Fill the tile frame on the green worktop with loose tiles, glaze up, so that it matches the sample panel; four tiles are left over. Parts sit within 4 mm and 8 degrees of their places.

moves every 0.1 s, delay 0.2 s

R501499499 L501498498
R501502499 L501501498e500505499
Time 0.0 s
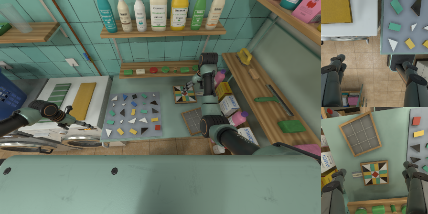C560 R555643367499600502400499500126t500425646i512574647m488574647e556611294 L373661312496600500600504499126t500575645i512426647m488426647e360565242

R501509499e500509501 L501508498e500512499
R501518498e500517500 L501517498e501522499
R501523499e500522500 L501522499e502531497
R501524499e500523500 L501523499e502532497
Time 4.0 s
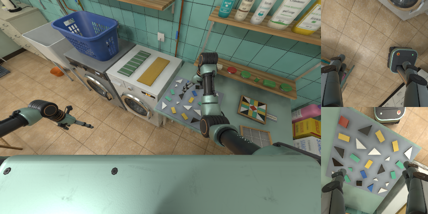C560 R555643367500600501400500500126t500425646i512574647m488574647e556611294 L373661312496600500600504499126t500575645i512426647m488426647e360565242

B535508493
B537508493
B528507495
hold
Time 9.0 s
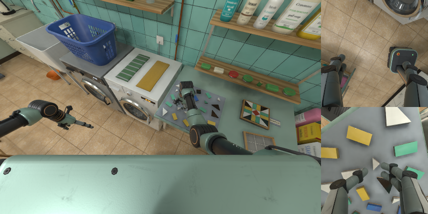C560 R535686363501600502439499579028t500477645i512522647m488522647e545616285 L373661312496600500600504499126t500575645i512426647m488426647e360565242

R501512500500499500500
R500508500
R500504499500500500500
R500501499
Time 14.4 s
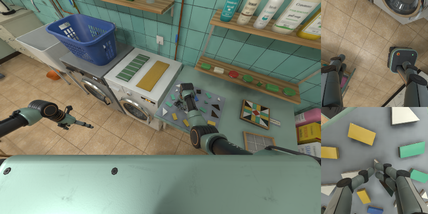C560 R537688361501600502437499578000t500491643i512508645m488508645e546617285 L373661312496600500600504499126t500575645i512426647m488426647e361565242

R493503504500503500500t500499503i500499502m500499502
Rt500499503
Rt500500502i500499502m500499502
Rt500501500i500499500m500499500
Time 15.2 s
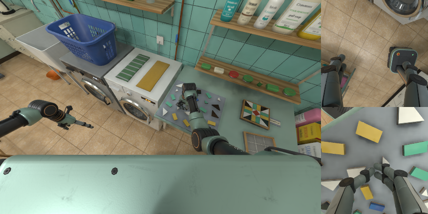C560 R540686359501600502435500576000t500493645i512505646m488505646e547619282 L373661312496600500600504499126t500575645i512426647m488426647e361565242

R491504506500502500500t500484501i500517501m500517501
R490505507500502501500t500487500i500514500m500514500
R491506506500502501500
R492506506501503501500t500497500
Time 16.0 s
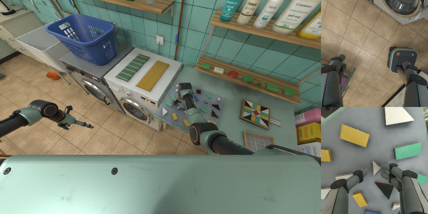C560 R533690364500600502439499579027t500477646i512522646m488522646e545615287 L373661312496600500600504499126t500575645i512426647m488426647e360565242

hold
hold
R502501499
R502503499
R502505500500500499500
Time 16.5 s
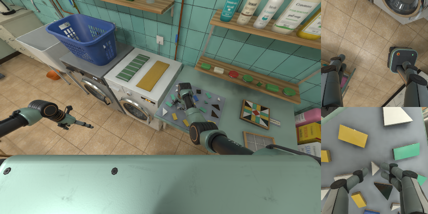C560 R533691364500600502439499579028t500477646i512522646m488522646e545615288 L373661312496600500600504499126t500575645i512426647m488426647e361565242

R502506500
R502505500
R502504500499499500500
hold
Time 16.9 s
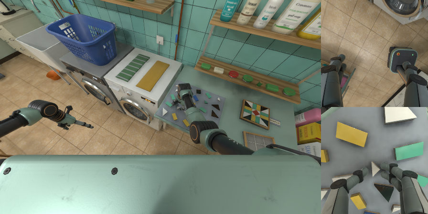C560 R533693365501600502439499579028t500477646i512522646m488522646e545614289 L373661312496600500600504499126t500575645i512426647m488426647e360565242

R501500499500500500500
hold
hold
hold
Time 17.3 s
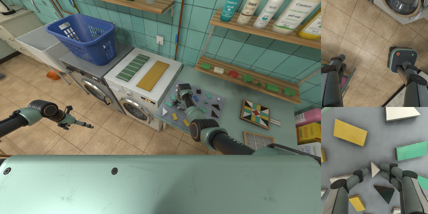C560 R534694365501600501438500579028t500477646i512522646m488522646e545613291 L373661312496600500600504499126t500575645i512426647m488426647e360565242

hold
hold
R501500499
hold
R501501499
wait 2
R501500499
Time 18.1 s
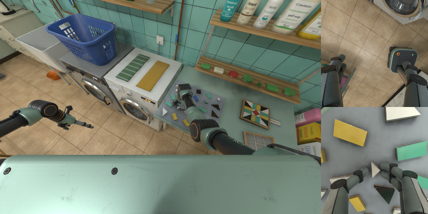C560 R534694365501600501438500579028t500477646i512522646m488522646e545613291 L373661312496600500600504499126t500575645i512426647m488426647e361565242

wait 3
Rt500505500i500496500m500496500
hold
Rt500505500i500496500m500496500
Rt500506500i500496500m500496500
Ri500496500m500496500
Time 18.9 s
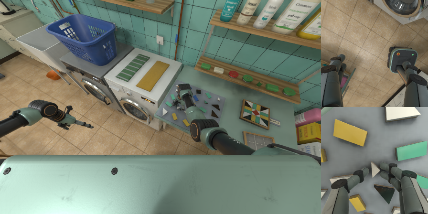C560 R534694365502600501438500579023t500479646i512519646m488520646e545613291 L373661312496600500600504499126t500575645i512426647m488426647e361565242

Rt500506499i500496500m500496500
Rt500506499i500496500m500496500
Rt500506500i500496500m500496500
Ri500496500m500496500
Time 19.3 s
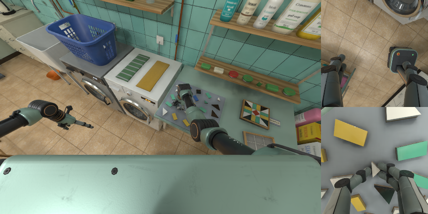C560 R534694365502600501438500579014t500484646i512515646m488515646e545613291 L373661312496600500600504499126t500575645i512426647m488426647e361566242

R501499499t500499500i500501500m500495500
Rt500502499i500498500m500499500
R501499499t500506497i500496498m500497498
R501497499i500495498
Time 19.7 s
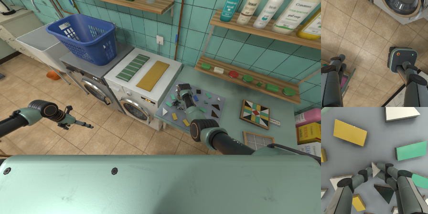C560 R534694365502600501438500579008t500487646i512514647m488512647e545613291 L373661312496600500600504499126t500575645i512426647m488426647e361566242

R501496499
R501495499m500496499
hold
hold
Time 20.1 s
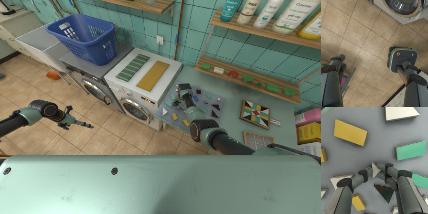C560 R534694365501600501438500579007t500488645i512513646m488512646e545613290 L373661312496600500600504499126t500575645i512426647m488426647e360565242

hold
hold
hold
hold
hold
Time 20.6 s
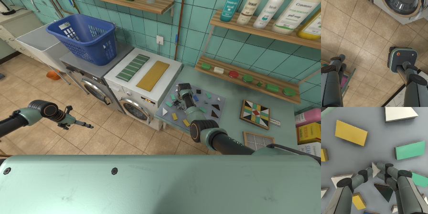C560 R534693365501600501438500579007t500488645i512513646m488512646e545613290 L373661312496600500600504499126t500575645i512426647m488426647e360565242

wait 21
R501497498
R501494498
R505490496500498500500
R511487492500497500500
R524486484500493500500
R536486475500489500500
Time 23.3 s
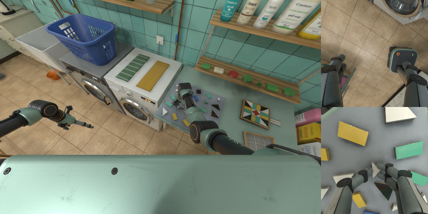C560 R534691364501600501438500578007t500488645i512513646m488512646e545614289 L373661312496600500600504499126t500575645i512426647m488426647e361565242

R544490470500487500500
R546493470500486501500
R549495469499485500500
R548496470500485500500
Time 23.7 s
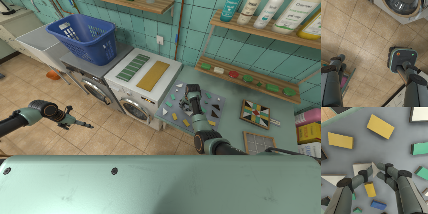C560 R547686356501600502428500569007t500488645i512513646m488512646e552622278 L373661312496600500600504499126t500575645i512426647m488426647e361565242

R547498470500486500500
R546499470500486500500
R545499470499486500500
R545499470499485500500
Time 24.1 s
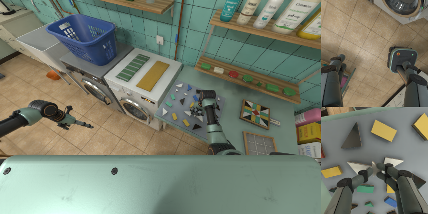C560 R567685343501600502415499553006t500489645i512513646m488512646e567626265 L373661312496600500600504499126t500575645i512426647m488426647e360566242

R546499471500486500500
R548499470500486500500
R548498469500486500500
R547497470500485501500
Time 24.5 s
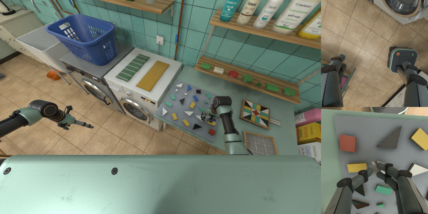C560 R585684332500600502406500534006t500489645i512513646m488512646e584625254 L372661312496600500600504499126t500575645i512426647m488426647e360566242

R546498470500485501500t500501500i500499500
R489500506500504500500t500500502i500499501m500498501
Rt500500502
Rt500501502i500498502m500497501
